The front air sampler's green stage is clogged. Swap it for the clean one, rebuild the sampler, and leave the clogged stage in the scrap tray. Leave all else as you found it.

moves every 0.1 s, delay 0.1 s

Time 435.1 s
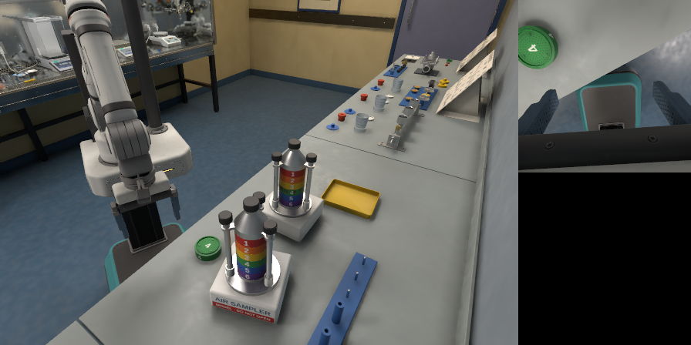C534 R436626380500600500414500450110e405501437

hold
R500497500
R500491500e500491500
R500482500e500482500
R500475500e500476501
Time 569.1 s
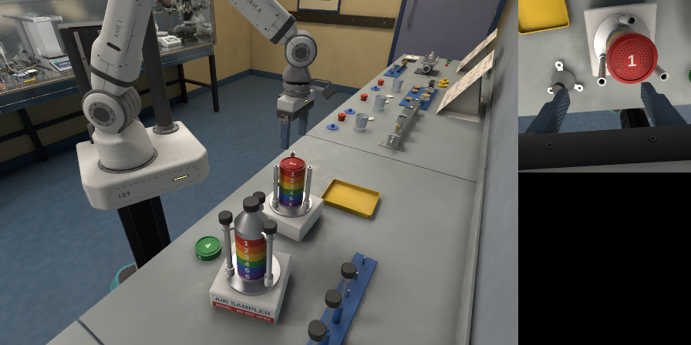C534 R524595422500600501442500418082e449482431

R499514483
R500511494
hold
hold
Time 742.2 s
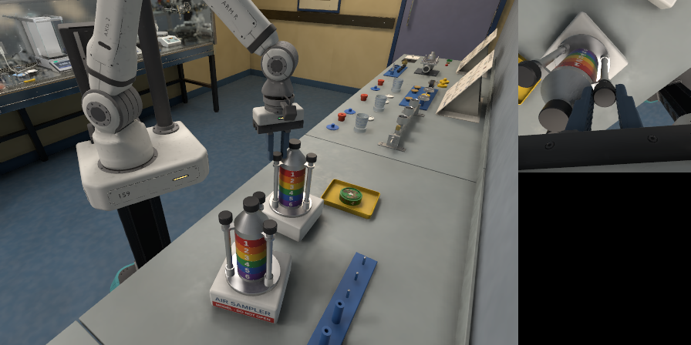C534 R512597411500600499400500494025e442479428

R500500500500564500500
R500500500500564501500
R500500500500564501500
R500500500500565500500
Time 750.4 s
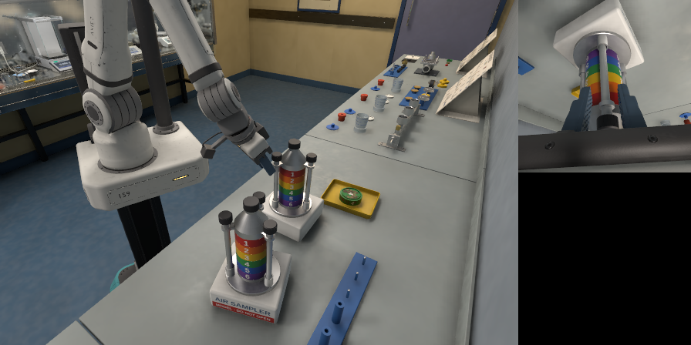C534 R506603407543587525450500587029e434477421

hold
R504507502500500500495
R507514504
R510521506
R510522507
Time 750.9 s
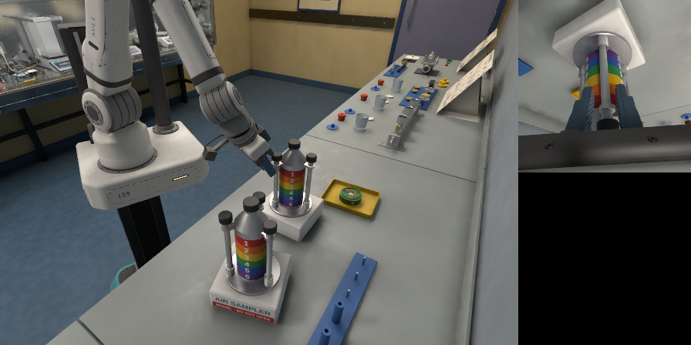C534 R508607408543587525450500587024e439479419

R508518506
R506513504
R503506502
R501502501
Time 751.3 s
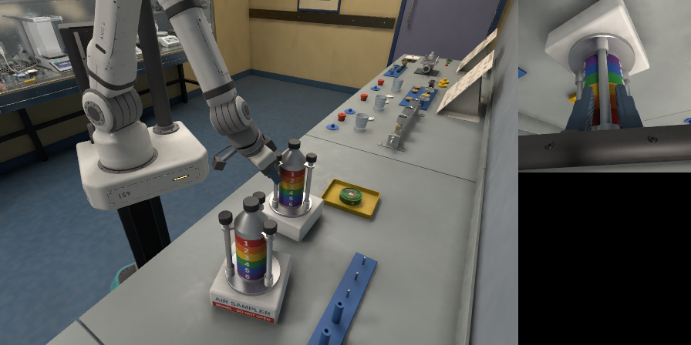C534 R512614410543587525450500587024e446482417

hold
hold
hold
R500500500500500500485
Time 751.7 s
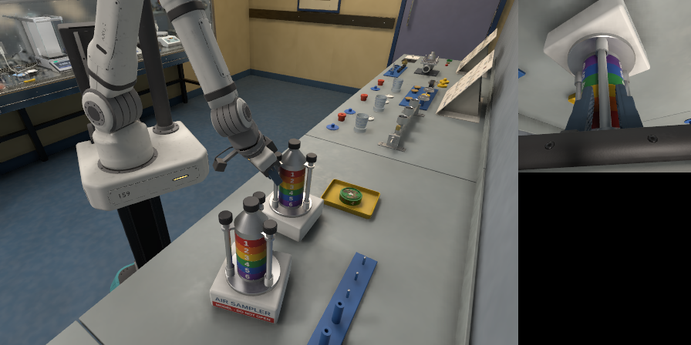C534 R512614411543587525450500587024e446482417

hold
hold
hold
hold
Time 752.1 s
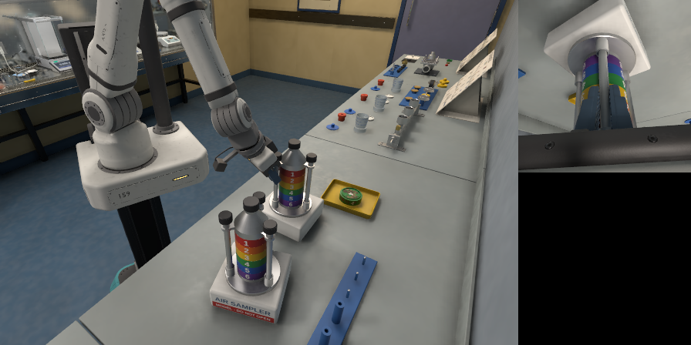C534 R512614411543587525450500587011e446482417

R500502500
R500503500
hold
hold
R500501500500501500497
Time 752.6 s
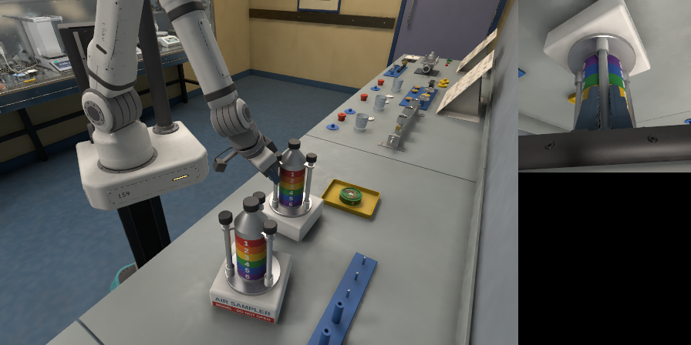C534 R512614411544586525450500587011e446483417

R500500500
hold
hold
hold
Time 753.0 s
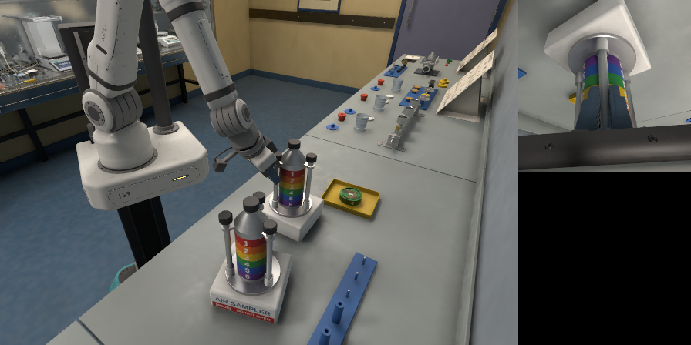C534 R512614410544586525451500587010e446482417

hold
R500500500500500501514
hold
hold
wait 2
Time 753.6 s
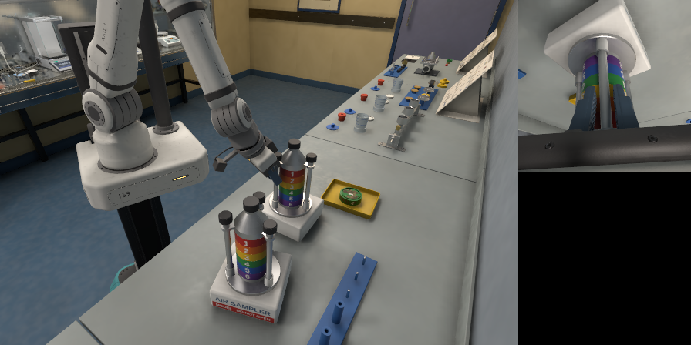C534 R512614410543587525451500587024e446482417

hold
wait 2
R494489497
R490479494500498500500
R491474489500493500500
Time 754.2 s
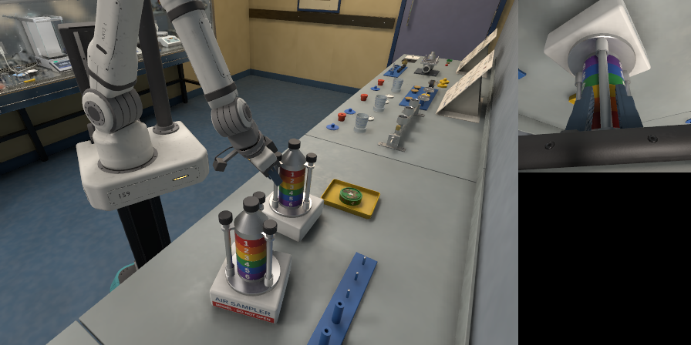C534 R511612410543587525451500587024e441480418

R498476485499484500500
R510483479500470500500
R519490476500457500500
R525496478500450501500
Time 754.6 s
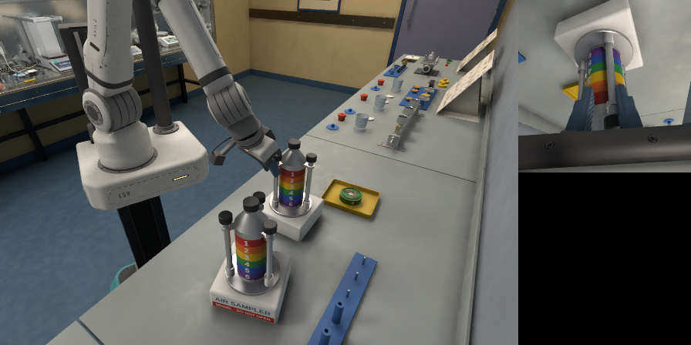C534 R511603403534587536427500569024e443482413

R529498484499449501500
R530499493499449500500
R531500498500449500500
R531501504501449500500
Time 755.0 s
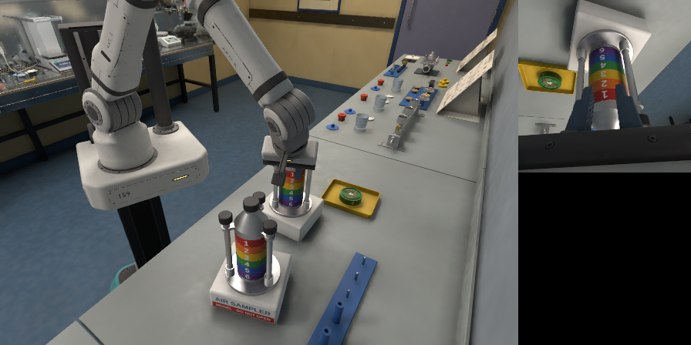C534 R522602397502587548400500504024e461495406

R530501509501450500500
R527502515501452500500
R524503518500455500500
R518503516500465500500
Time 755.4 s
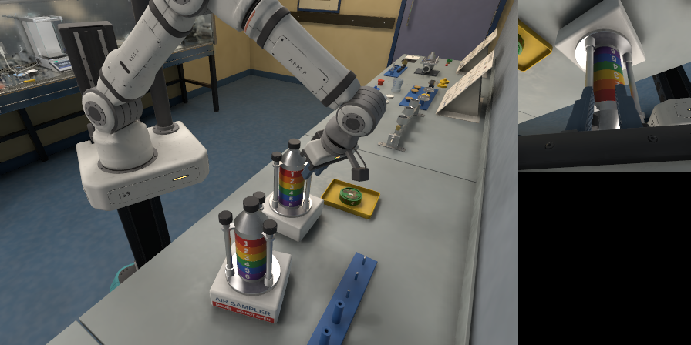C534 R534603401469587539421500439024e478509410

R512501512501476500500
R505500505501488500500
hold
hold
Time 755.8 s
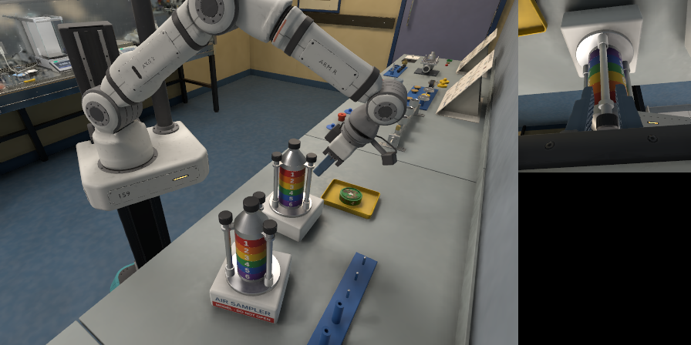C534 R539603405459587529443500418024e483513413

hold
hold
R496507503
R492514506
R490520508
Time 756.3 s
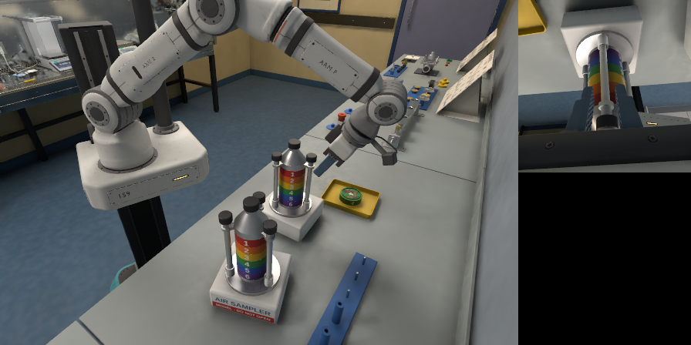C534 R538605405459586529442500418024e483513414

R490521508
R491519506
R493513504
R496507502
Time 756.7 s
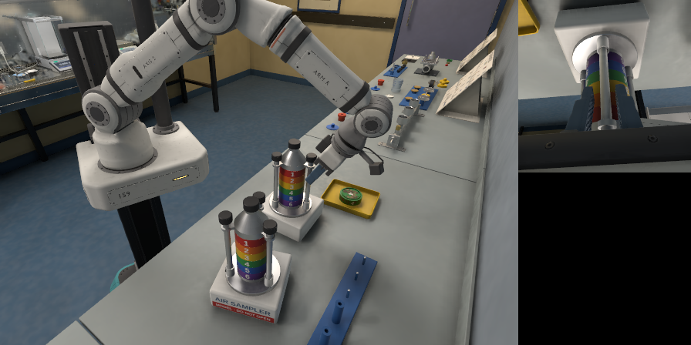C534 R534613408459587529442500418024e483513414

hold
hold
hold
R500499500500500500485
hold
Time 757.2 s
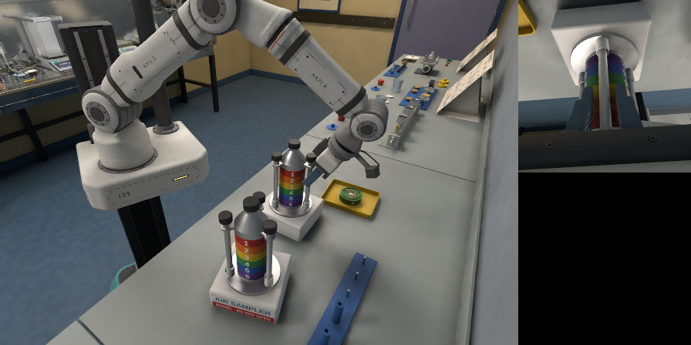C534 R533614409459587529442500418024e483513414

hold
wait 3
R500501500500500500497
R500503500
hold
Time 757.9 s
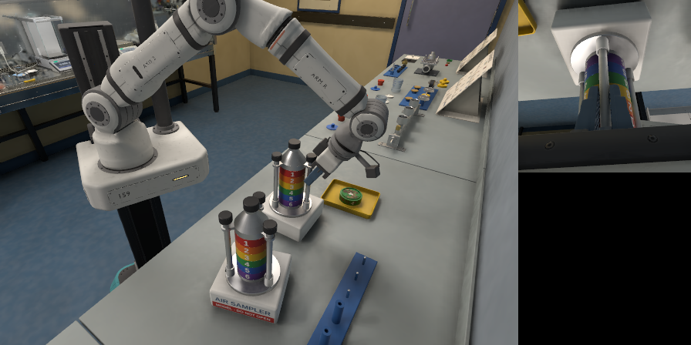C534 R533614409459586529442500418011e483513414

R500504500
R500503500
R500501500
hold
hold
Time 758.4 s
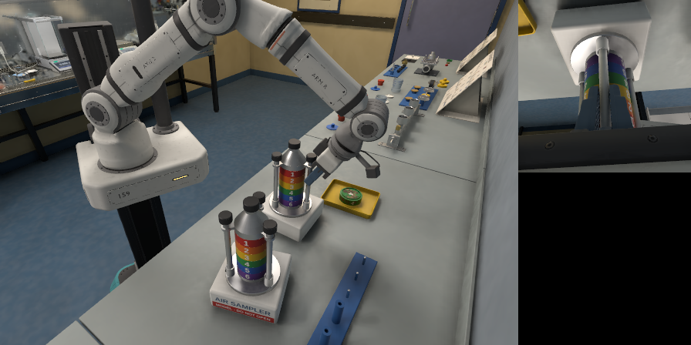C534 R533614408459586529442500418011e483513414

R500501501500500500513
hold
hold
hold
hold
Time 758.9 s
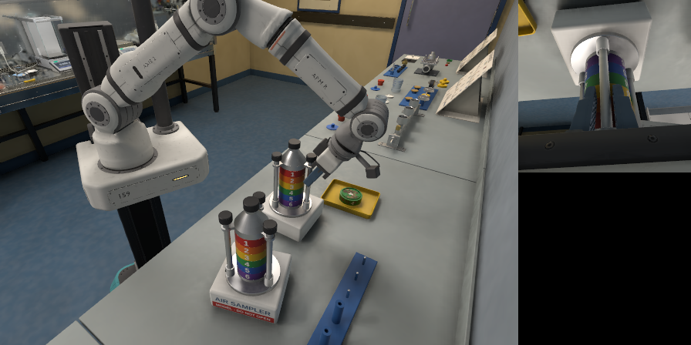C534 R534614409459586529442500418024e483513414

hold
hold
hold
R504489496
R510478494500499500500
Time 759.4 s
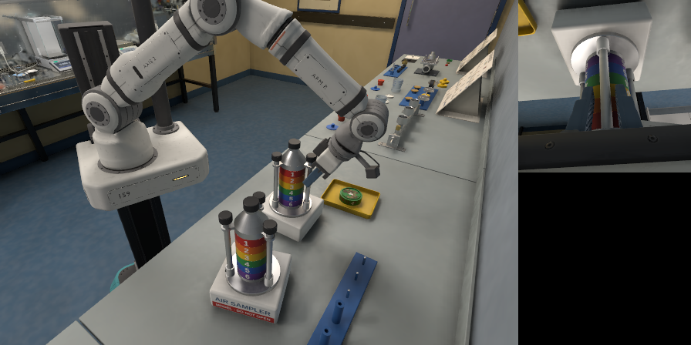C534 R534613408459586529442500418024e483513414

R514473496499492499500
R515477504499482499500
R514483516500468499500
R512490526500456501500
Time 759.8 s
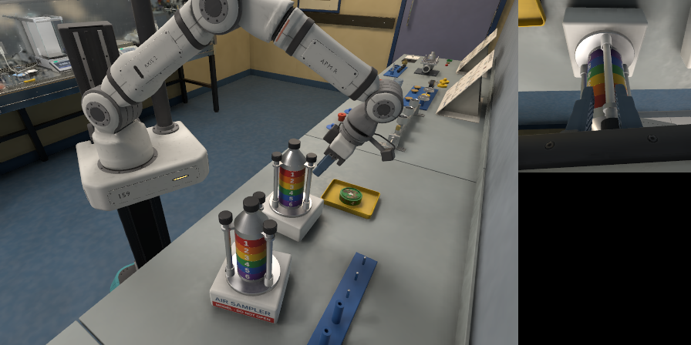C534 R540604409455587518463500407024e485513419

R506495531500449500500
R500498533500447499500
R492498532500447499500
R486499530500447499500
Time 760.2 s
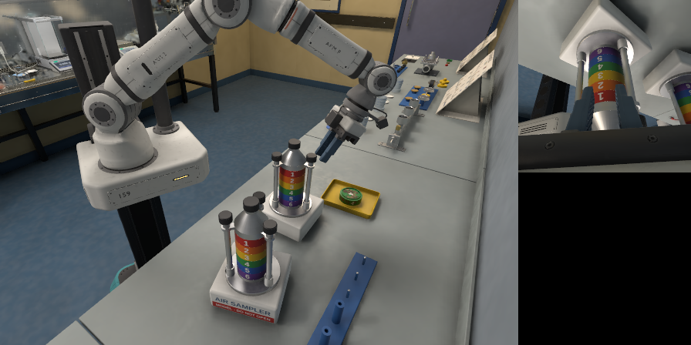C534 R541602422454587483535500406024e484510435

R481500527500448500500
R477500522499448500500
R474501517499450500500
R473502514500453500500
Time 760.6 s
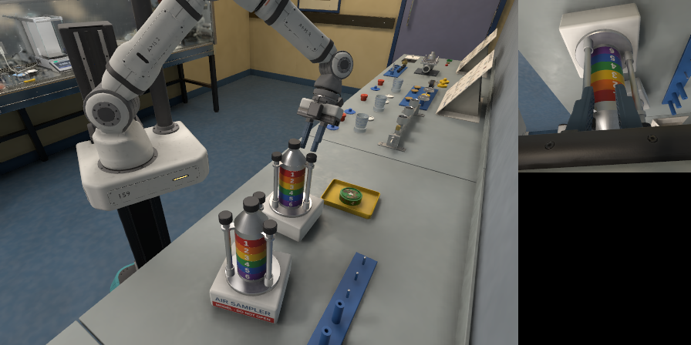C534 R532603432477587456588499453024e471497447

R477501509500464500500
R484501505499475500500
R492501502499487500500
hold
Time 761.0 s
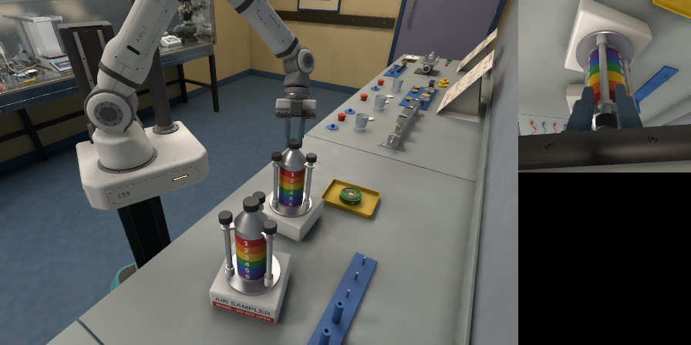C534 R525603434496586450600500491024e461489450

hold
hold
hold
R500507496
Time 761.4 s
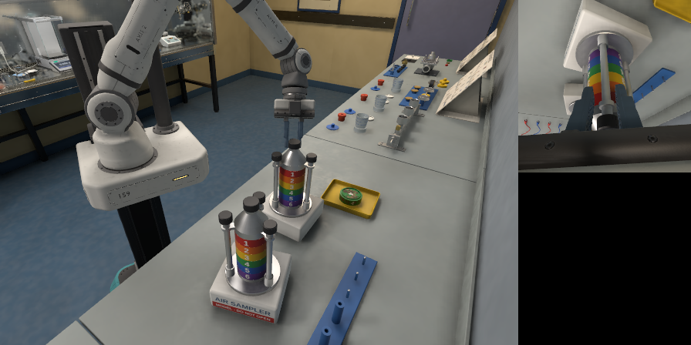C534 R525603434496586450600499491024e461489450

R499514491
R499521488
R499522488
R499518490
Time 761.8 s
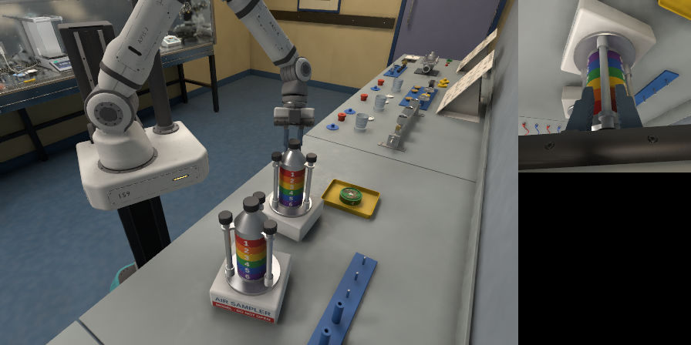C534 R525610430496586450600500491024e465492449

R499513492
R499507496
hold
hold
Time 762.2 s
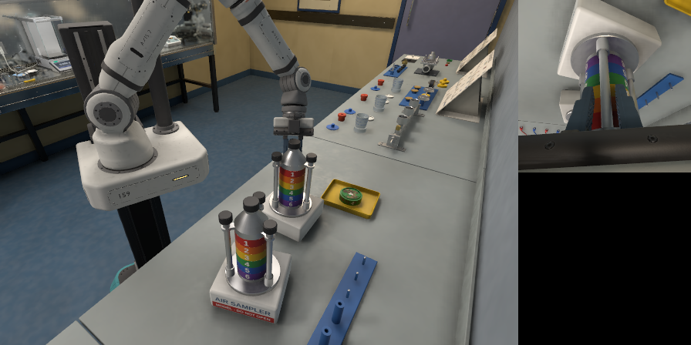C534 R524614428496587450600499491024e467493448

hold
R500499500500500501485
hold
hold
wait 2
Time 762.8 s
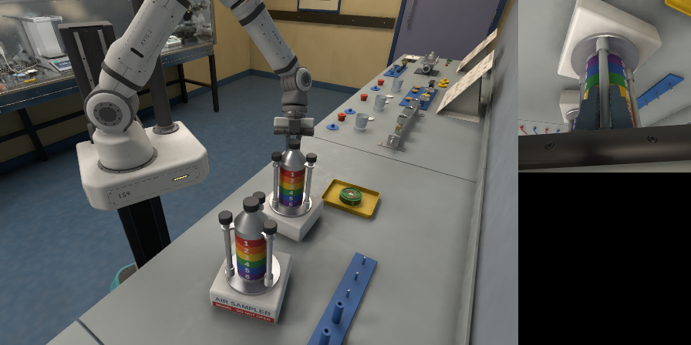C534 R525614428495586450600500491011e467493448

hold
R499501500
R500503500
hold
R500504500
R500503500
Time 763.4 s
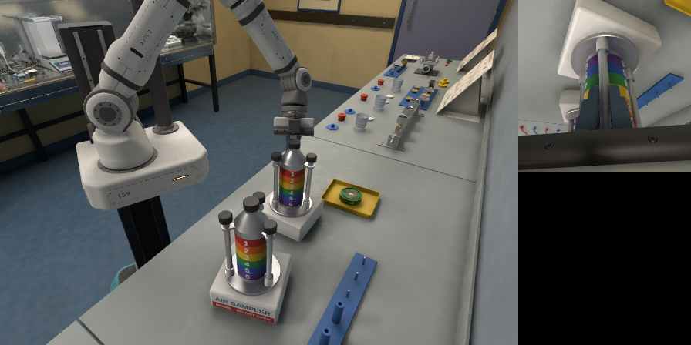C534 R525614428495586450600500491011e467494448

R499501500
R499501500501500500500
hold
hold
R500500500500500500500
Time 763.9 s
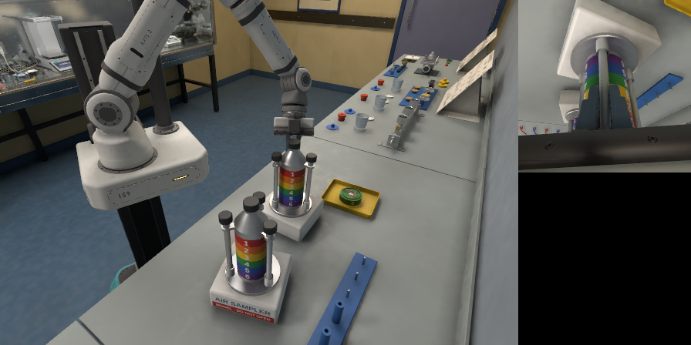C534 R525614428496587450600500491011e467493448

hold
hold
hold
R500500500500500500513
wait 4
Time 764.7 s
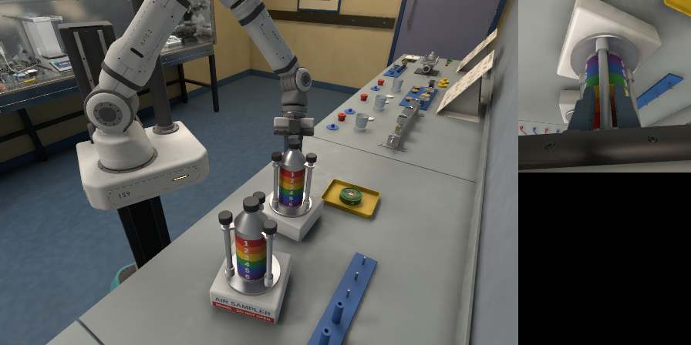C534 R525614428496586450600500491024e467493448

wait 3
R500490506500500500540
R500479512500500500540
R501468518500500500540
R501462521502500500540
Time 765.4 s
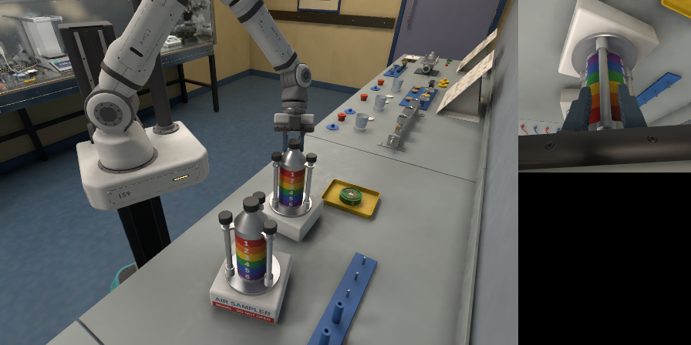C534 R525609431496586450600500491039e463491449

R502457525508500500536
R502454529516500499500
R503450531522501498500
R503448532526501498500
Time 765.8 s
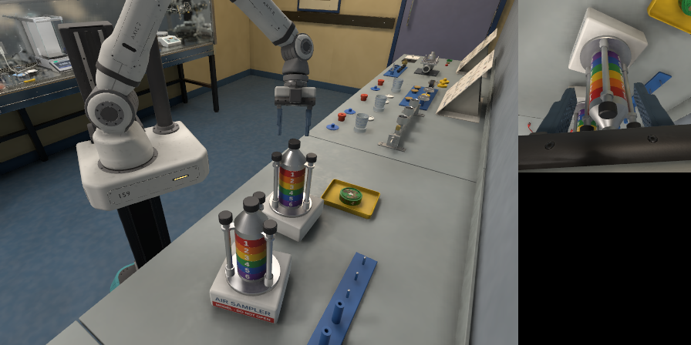C534 R526591442497593463600500491075e451483447

R503452530525500499500
R503459526521500499500
R502470519515500499500
R501480512510500499500
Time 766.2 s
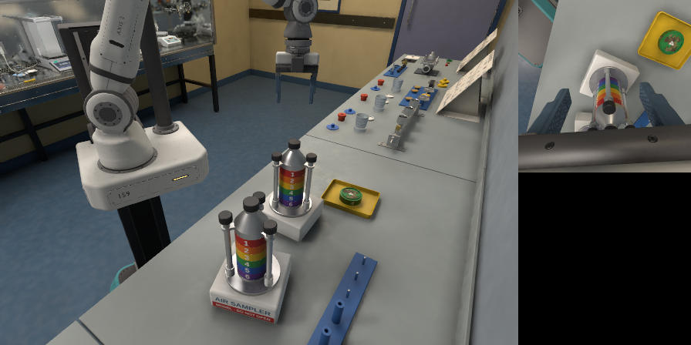C534 R527573453499600493600500491079e442479443

R500490506506500500500
hold
hold
hold
